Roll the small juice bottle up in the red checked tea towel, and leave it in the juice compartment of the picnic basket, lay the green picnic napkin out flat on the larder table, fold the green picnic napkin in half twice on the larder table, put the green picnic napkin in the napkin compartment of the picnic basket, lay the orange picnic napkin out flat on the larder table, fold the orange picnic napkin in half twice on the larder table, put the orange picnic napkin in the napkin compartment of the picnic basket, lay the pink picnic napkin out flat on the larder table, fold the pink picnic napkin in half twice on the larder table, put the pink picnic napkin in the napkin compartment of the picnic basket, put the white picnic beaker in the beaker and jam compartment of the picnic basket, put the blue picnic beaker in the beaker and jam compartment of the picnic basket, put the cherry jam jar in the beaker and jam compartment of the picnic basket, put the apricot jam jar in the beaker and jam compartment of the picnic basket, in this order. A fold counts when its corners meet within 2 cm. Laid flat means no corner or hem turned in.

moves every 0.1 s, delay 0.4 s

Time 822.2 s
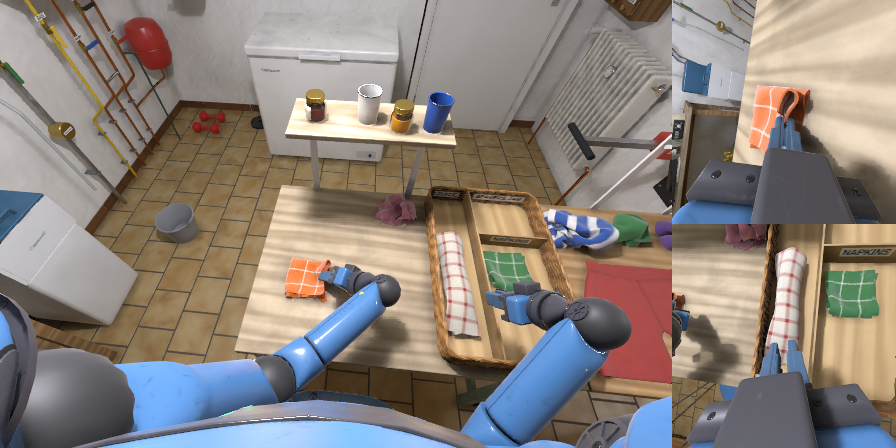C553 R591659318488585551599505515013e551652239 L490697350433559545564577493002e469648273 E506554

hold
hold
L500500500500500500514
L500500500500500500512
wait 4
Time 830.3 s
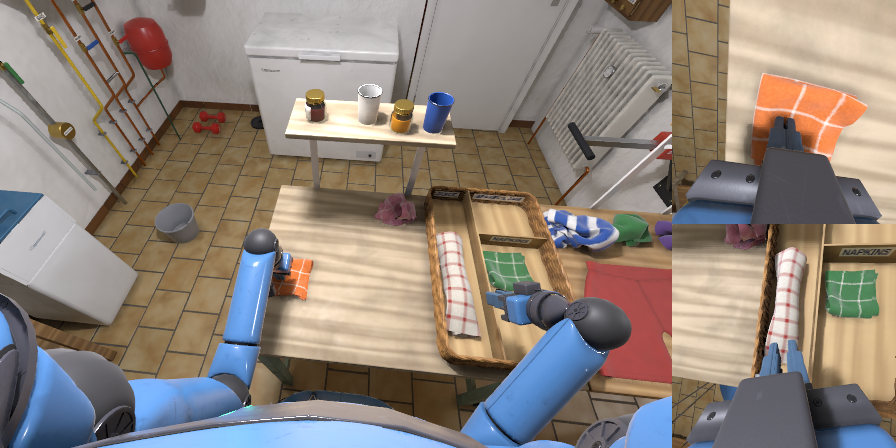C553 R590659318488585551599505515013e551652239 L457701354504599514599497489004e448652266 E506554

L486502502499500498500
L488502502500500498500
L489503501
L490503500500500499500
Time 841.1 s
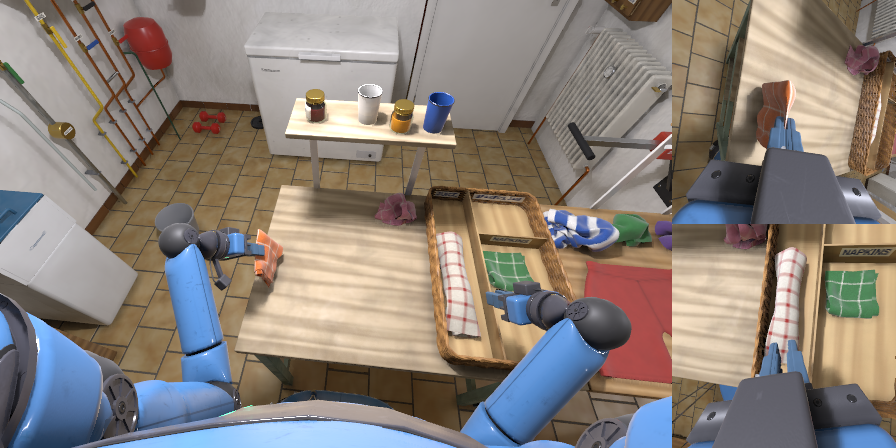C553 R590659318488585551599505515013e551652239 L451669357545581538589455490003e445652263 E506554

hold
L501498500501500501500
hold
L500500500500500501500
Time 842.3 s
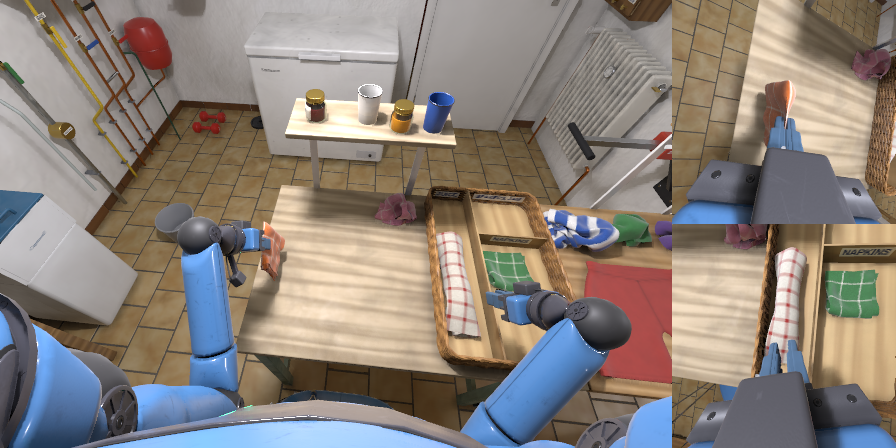C553 R590659318488585551599505515013e551652239 L455664358532584544594469490003e446652262 E506554

R500484500e499482499 L500484500e500482499
R500478500e500478500 L500478500e500478500
R500474499e502479502 L500474499e500479503
R500475499e502480502 L500474500e500479503
R500479500e500480500 L500479500e500480501
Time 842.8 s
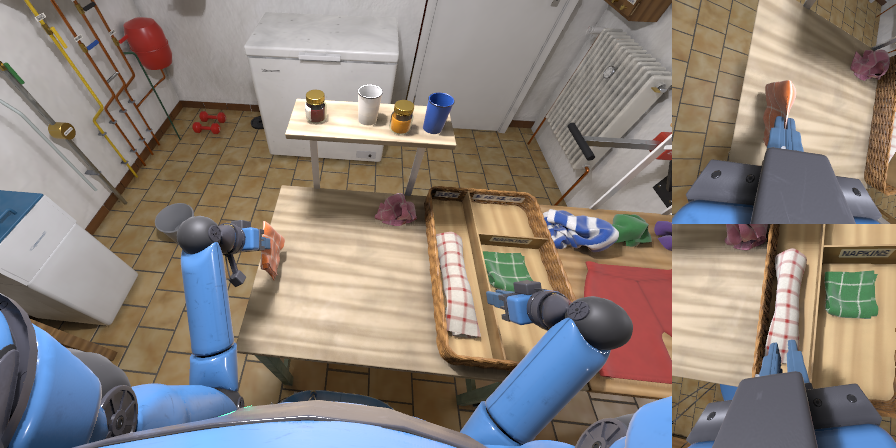C553 R590659318488585551599505515013e551652239 L455663358532584544594469490003e446652262 E506554

R500480501e500480500 L500481500e500480500
R500480500e500480500 L500480500e500480500
R500480500e499480499 L500480500e500480500
R500482500e499480499 L500482500e500480499
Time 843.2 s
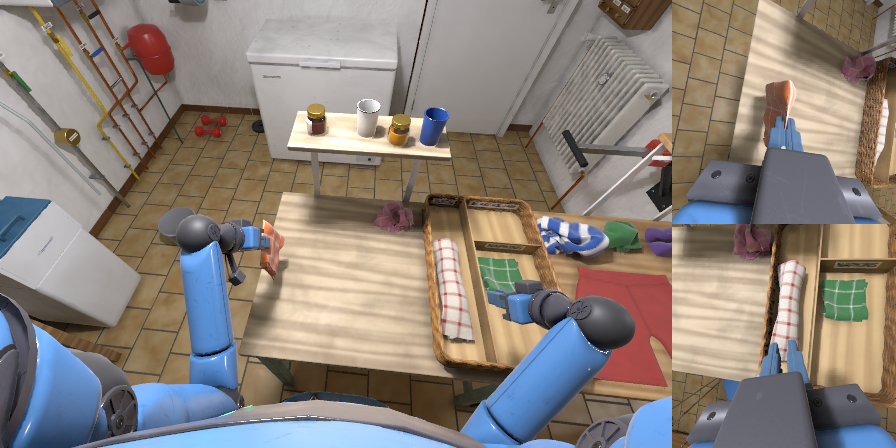C553 R590658318488585551599505515013e552651240 L455662358532584544594469490003e446651263 E506554

R500487500e497480496 L500486500e501480497
R500493500e497488497
hold
hold
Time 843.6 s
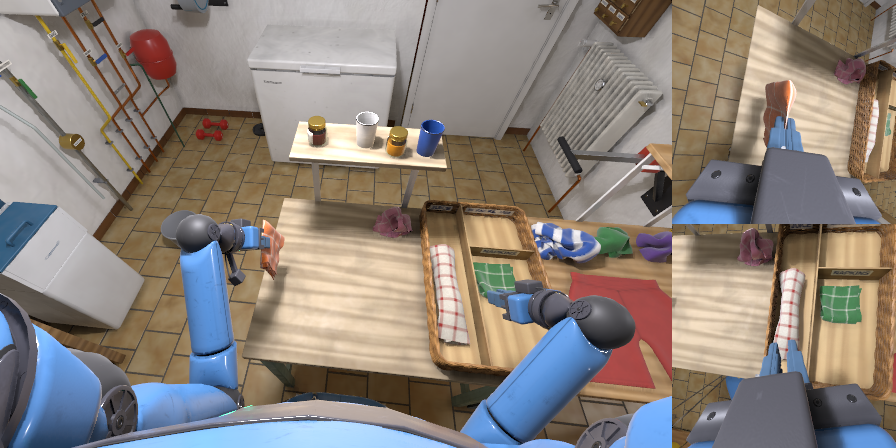C553 R590658318488585551599505515013e552653240 L455662358532584544594469490003e446652263 E506554

hold
hold
hold
R500500499 L500499499 B500496500
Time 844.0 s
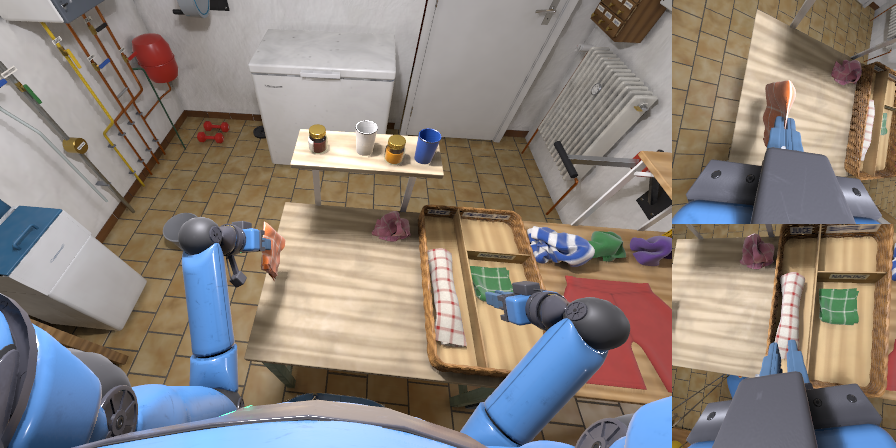C553 R590660318488585551599505515013e551652239 L455664358532584544594469490003e446652262 E506554

B500488500
B500479500
B500470500
B500462499
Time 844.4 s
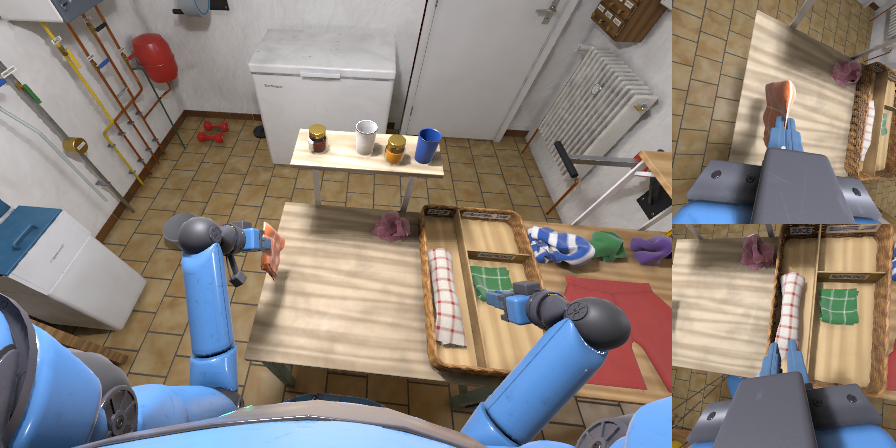C553 R591659318488585551599505515013e551652239 L455664358532584544594469490003e447652262 E506554

B501456499
B501451499
B500448500
B500446500
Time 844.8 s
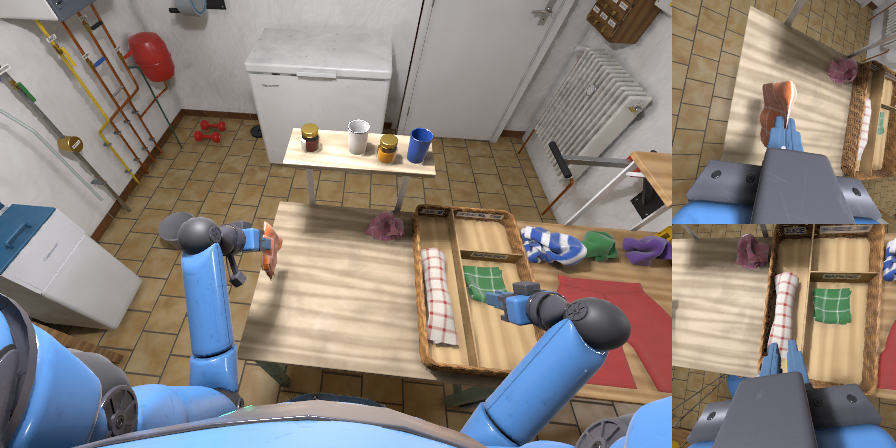C553 R591659318488585551599504515013e555652238 L455664357533584544594468490003e450652262 E506554

B500446499
B500447499
B500450499
B501455500
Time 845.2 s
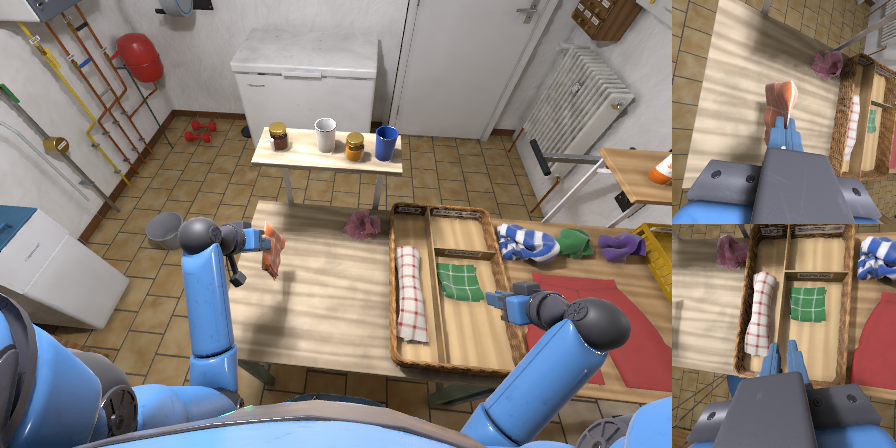C553 R590660318488585551599505515013e551652239 L455664357532584544594469490003e446652262 E506554

B501460500
B500467499
B500476499
B500485500
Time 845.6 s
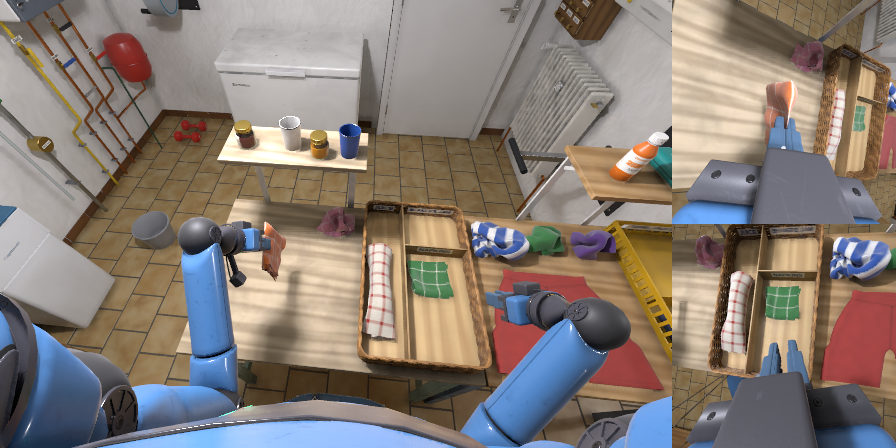C553 R590660318488585551599505515013e550652239 L454664358532584544595469490003e446652262 E506554

L497500500 B500493500
hold
hold
hold
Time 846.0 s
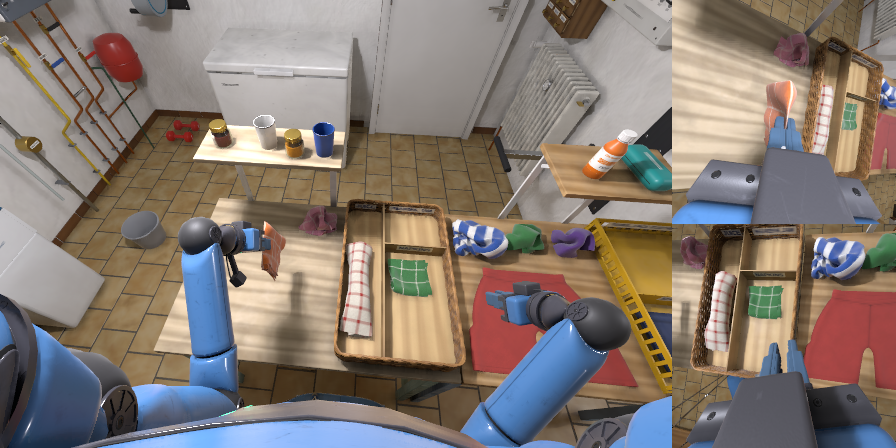C553 R590660318488585551599505515013e550652239 L454664358532584544595469490003e445652262 E506554

hold
hold
hold
hold
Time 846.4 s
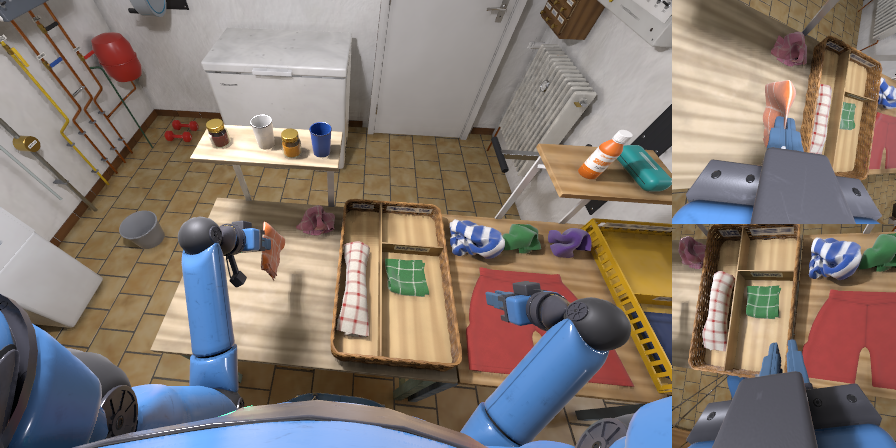C553 R591660318488585551599505515013e551652239 L455664358532584544594469490003e447652262 E506554

hold
L500500500
L503500500500501501500
L509501502501504502500
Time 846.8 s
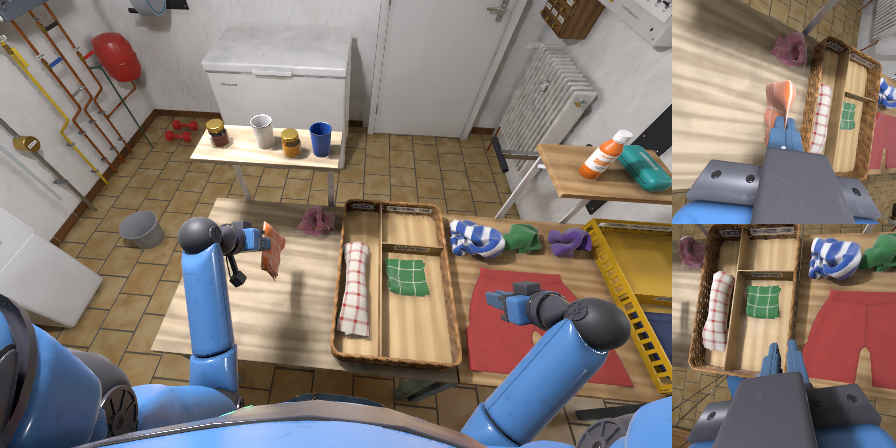C553 R590660318488585551599505515013e550652239 L454664358532584544594469490003e446652262 E506554

L516501503502506503500
L524501504503509505500
L532501506503512507500
L536502506503514507500
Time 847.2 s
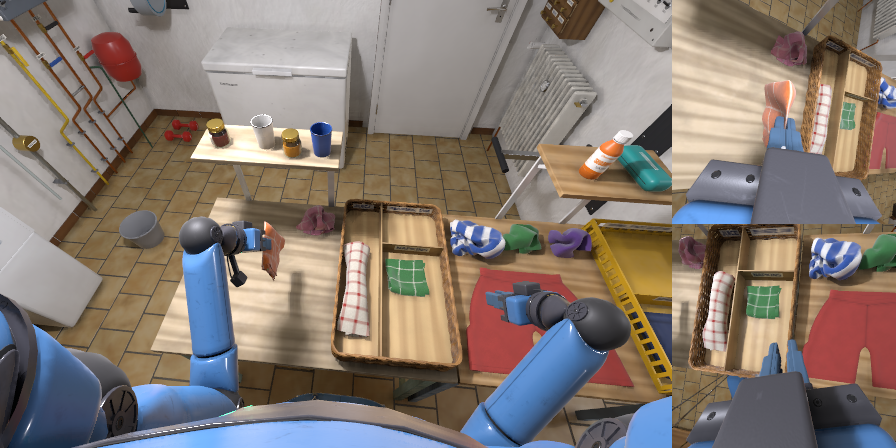C553 R591660318488585551599505515013e551652239 L456664358532584544595469489003e447652262 E506554

L537502505504515507500
L537503505504515508500
L536502506504514508500
L537502507504514507500
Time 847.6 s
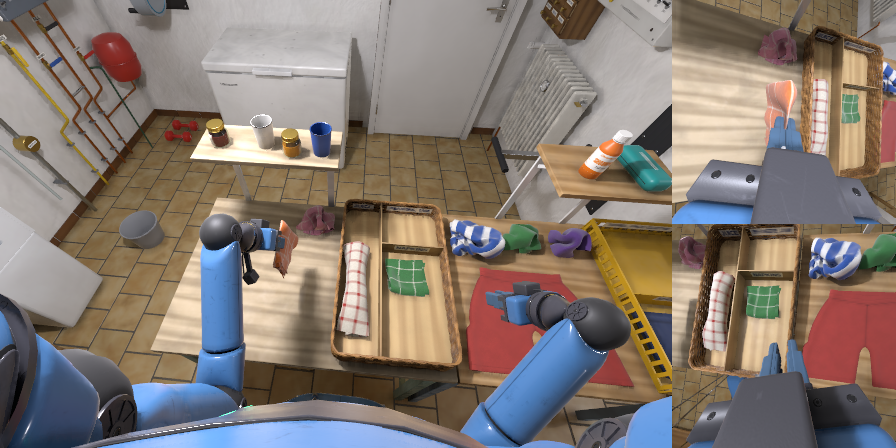C553 R590660318488585551599505515013e551652239 L468665360532585542594479472003e448652265 E506554

L538502507504515507500
L538502507504515508500
L537501509504514508500
L535502509504513507500
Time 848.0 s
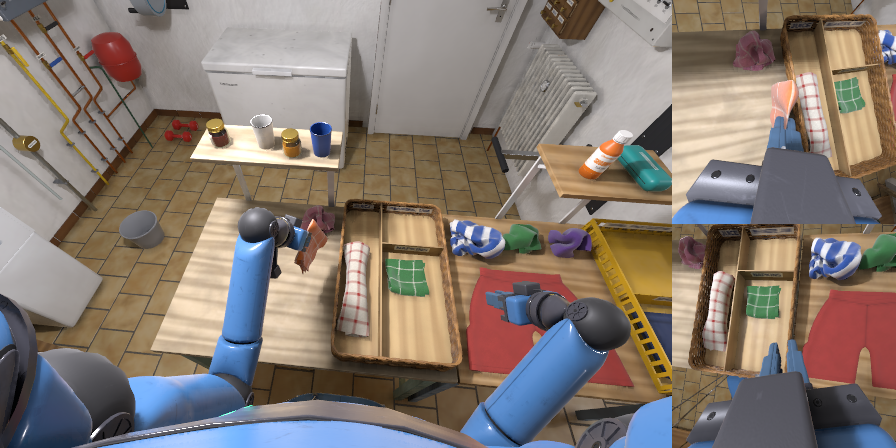C553 R590660318488585551599505515013e551652239 L484666362530586540587492451003e451651270 E506554

L534502510505513507500
L533503512508512508500
L533503514509512508500
L534504515509512508500
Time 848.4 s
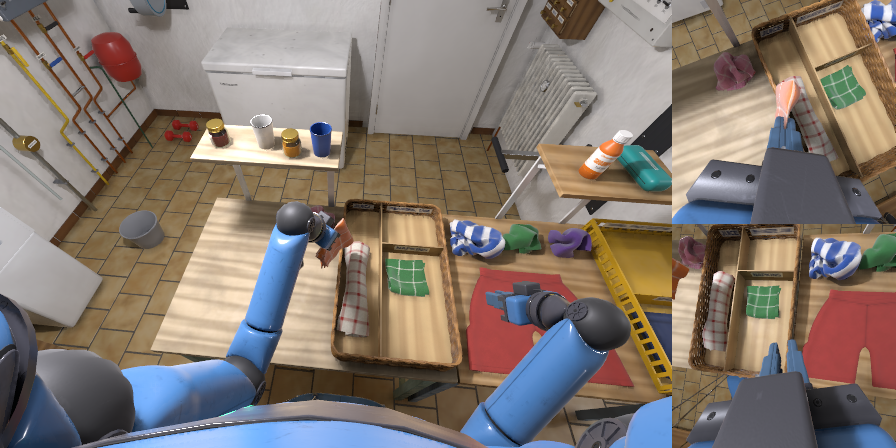C553 R590660318488585551599505515013e551652239 L499667366529587539576504435003e456650275 E506554

L533505514510512508500
L531505514510511507500
L529503514510511507500
L530502514510511508500
